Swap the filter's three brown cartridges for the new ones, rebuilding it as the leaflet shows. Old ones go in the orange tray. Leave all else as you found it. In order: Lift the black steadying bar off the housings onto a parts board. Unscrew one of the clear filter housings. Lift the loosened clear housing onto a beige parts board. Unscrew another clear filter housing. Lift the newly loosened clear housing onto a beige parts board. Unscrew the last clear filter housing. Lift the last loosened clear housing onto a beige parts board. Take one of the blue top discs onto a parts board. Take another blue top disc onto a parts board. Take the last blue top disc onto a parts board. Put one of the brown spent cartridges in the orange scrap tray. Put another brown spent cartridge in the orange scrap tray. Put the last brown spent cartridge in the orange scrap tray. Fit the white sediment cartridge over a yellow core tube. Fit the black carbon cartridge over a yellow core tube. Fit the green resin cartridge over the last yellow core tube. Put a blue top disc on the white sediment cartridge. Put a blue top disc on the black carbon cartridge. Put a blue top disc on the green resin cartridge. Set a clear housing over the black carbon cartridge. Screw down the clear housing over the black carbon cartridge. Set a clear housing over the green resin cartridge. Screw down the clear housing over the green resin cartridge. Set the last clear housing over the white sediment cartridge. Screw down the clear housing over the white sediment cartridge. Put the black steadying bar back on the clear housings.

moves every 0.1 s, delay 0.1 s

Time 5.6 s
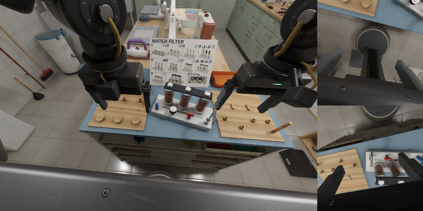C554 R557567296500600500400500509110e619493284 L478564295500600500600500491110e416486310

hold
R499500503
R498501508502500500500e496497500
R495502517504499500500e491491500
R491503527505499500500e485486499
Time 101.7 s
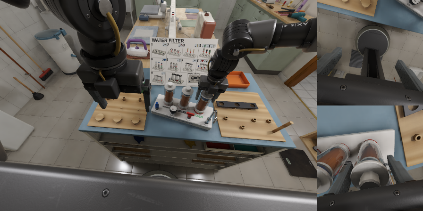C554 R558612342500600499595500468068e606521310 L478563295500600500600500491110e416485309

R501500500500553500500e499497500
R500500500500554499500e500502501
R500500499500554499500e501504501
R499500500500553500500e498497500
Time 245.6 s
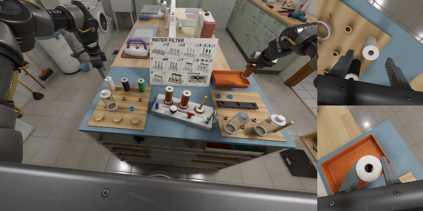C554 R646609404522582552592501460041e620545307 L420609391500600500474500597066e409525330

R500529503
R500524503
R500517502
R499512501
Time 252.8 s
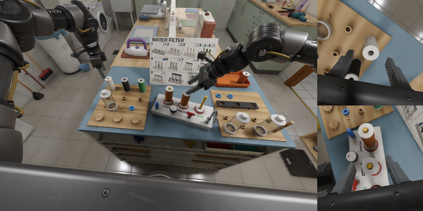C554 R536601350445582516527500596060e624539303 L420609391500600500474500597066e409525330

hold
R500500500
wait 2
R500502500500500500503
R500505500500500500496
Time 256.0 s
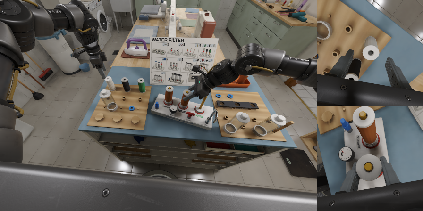C554 R535614350445582515527500596040e624548304 L420609391500600500474500597066e409525330

R499486500
R500484499
R500482499
R501480499e500484498
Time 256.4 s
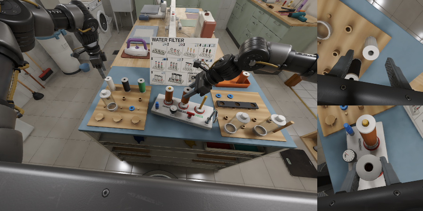C554 R535608350445582516527500596040e624545304 L420609391500600500474500597066e409525330

R501478500
R500478499
R500478500
R500478500
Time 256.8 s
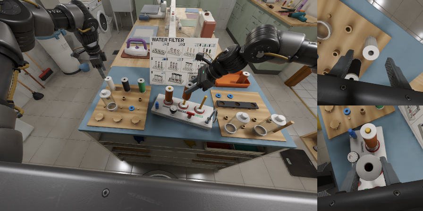C554 R535600350445582516527500596040e624539303 L420609391500600500474500597066e409524330

R500478500
R499478500
R500479500
R500480500
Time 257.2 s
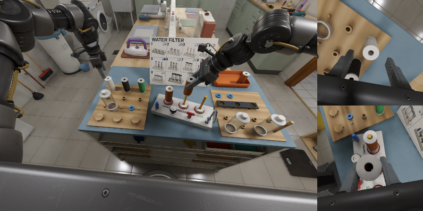C554 R535591350445582516527500596040e624534303 L420609391500600500474500597066e409524330

R500482500
R499487500
R499492500
hold
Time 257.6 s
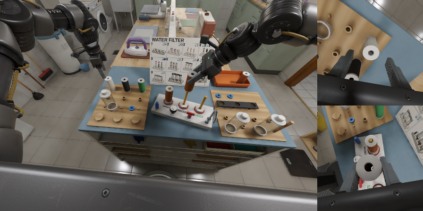C554 R534585350445582516527500596040e623530302 L420609391500600500474500597066e409524330

R500498500
hold
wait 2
R504500502500502500500
R509500505500504500500
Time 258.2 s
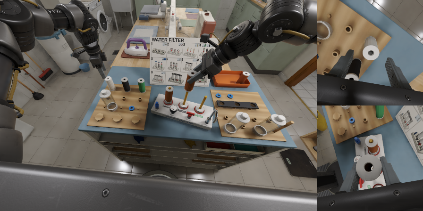C554 R534584350445582516527500596040e623529302 L420609391500600500474500597066e409524330

R517499509500508500500
R525499514500512500500
R532498518500515500500
R536498521500517500500
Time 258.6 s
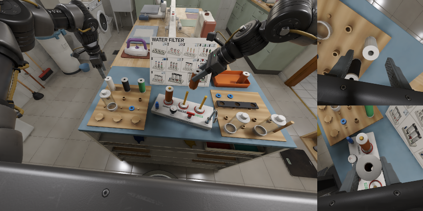C554 R542584354447582522539500592040e626530300 L420609391500600500474500597066e409524330

R539498522500518500500
R539499522500518500500e512498488
R539498522500518500500
R538498522501519500500
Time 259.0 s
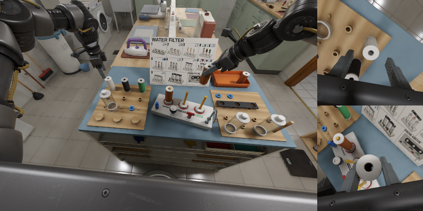C554 R557584363454582534560501580040e631531295 L420609391500600500474500597066e409525330

R539499522500519499500
R539499522500519499500
R539498522500518500500
R539499521501518500500
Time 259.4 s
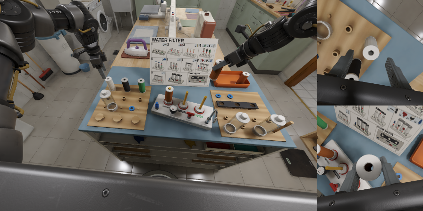C554 R573584372464582545578500562040e634531292 L420610391500600500474500597066e409525330

R539502522501518500500
R538505522500519500500
R536509523500519499500
R534512524500519499500
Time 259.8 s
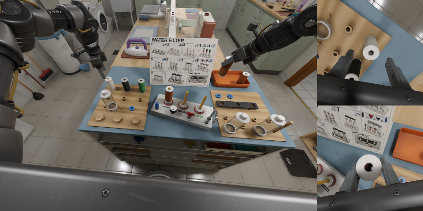C554 R588585380476582552591501541040e635532291 L420609391500600500474500597066e408525330

R533514523500518500500
R533516523500518500500
R534516522501518500500
R534516522501518499500
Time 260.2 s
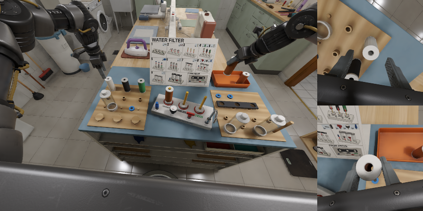C554 R602591389490582556599501517040e633534294 L420609391500600500474500597066e409525330

R534516522500519499500
R533516523500519499500e485505514
R533516523500518500500e483505516
R533516523501518500500
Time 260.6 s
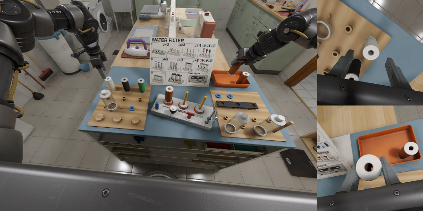C554 R616598398505582557600500491040e628537299 L420609391500600500474500597066e408525330

R531517521501517500500
R527519519500515499500
R521521516500511499500
R513525512500508499500
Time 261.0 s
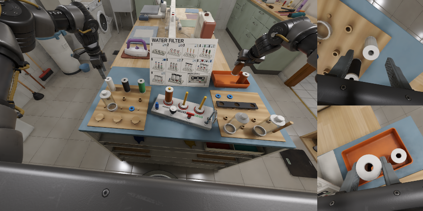C554 R628605406517582554595500470040e620542306 L419610391500600500474500597066e408525330

R506529507
R502531504
R501530503501500500500
R500525503
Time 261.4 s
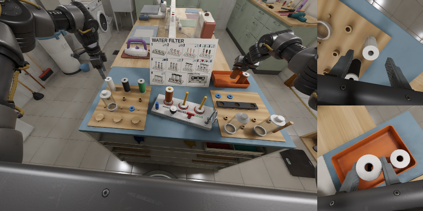C554 R631617409520582553594500465040e614549311 L420610391500600500474500597066e409525330

R499518502
R499511501500500500500
R499505500
hold
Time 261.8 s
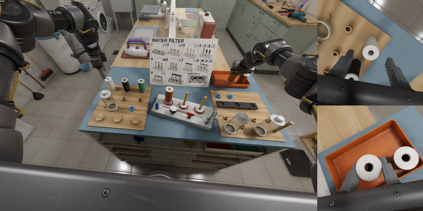C554 R631624410520582554594500465040e612554312 L420610391500600500474500597066e408525330

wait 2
R500500500
R500501500
R500503500
R500503500
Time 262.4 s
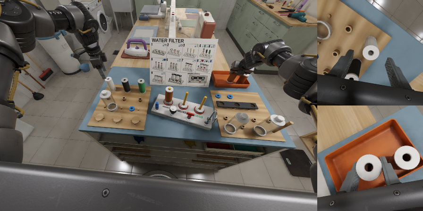C554 R631624410520582554594500465040e612555312 L420610391500600500474500597066e408525330

R500503500
R500502500
R500503499
R499503499
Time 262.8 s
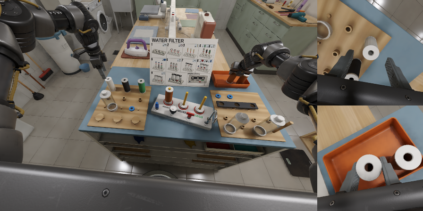C554 R631626410520582554594500465040e611556312 L420610391500600500474500597066e408525330

R500503499
R500502500
R500503500
R499503500
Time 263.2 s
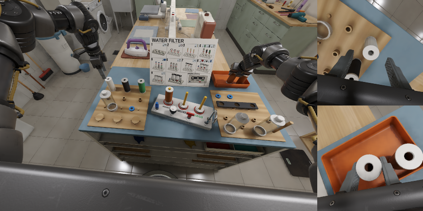C554 R631627410520582554594500465040e611556312 L420610391500600500474500597066e408525330

R500503500
R500503500
R500503500
R500499500
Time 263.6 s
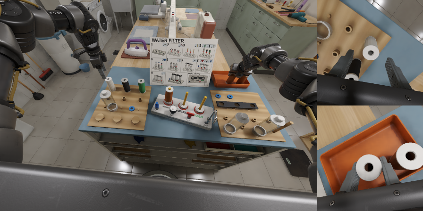C554 R631628410520582554594500465040e611557313 L420610391500600500474500597066e409525330

hold
hold
hold
R500499499
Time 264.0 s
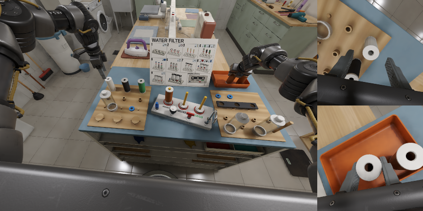C554 R631628410520582554594500465040e611557313 L420610391500600500474500597066e408525330

hold
R500500499500500500515
R500500500500500500510
hold
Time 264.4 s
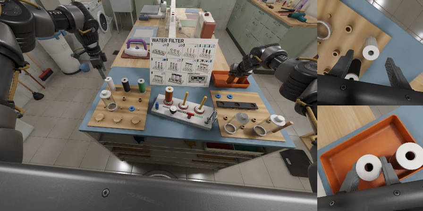C554 R631628410520582554594500465040e611557313 L420610391500600500474500597066e408525330

hold
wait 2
R500497500
R500493499
R500485499
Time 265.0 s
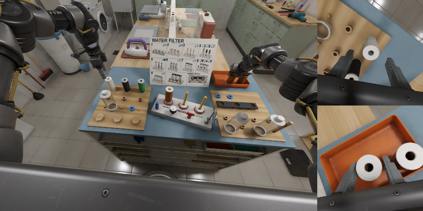C554 R631628410520582554594500465050e611557313 L420610391500600500474500597066e408525330

R499480499500500500505
R495475498500498500500
R489474495500496500500
R481474490500492500500
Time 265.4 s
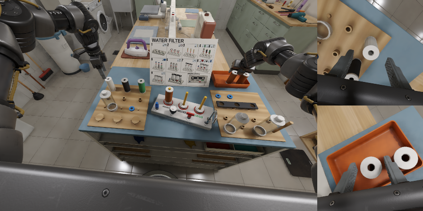C554 R630621410520582554594500466055e613553312 L420610391500600500474500597066e408525330

R471476486500489500500
R463478481500485500500
R456480478499483500500
R453480477499482501504
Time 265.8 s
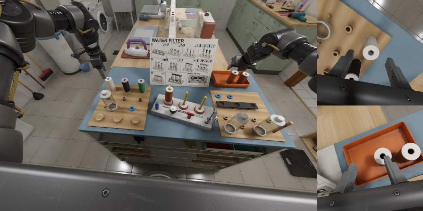C554 R620612405513582557598500479055e622546306 L420610391500600500474500597066e408525330

R452480477499482501503
R453481476500481501500
R454481476500481500500
R454481476499481500500
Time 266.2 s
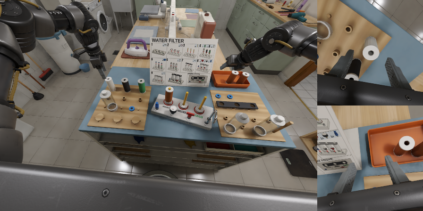C554 R601604396498582558600500503058e628541300 L420610391500600500474500597066e409525330

R453481476499481500500
R453481476499481501500e501487497
R454483476499482501505e499487498
R455485477500482501500
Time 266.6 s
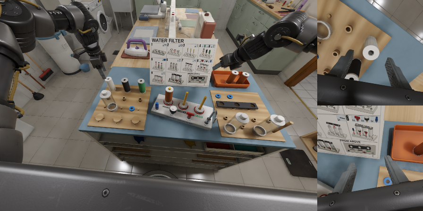C554 R583596386484582555596499528058e629537298 L420610391500600500474500597066e409525330

R456490479500481500500
R456494481500481500497
R457500482499481500500
R457503483499481500507
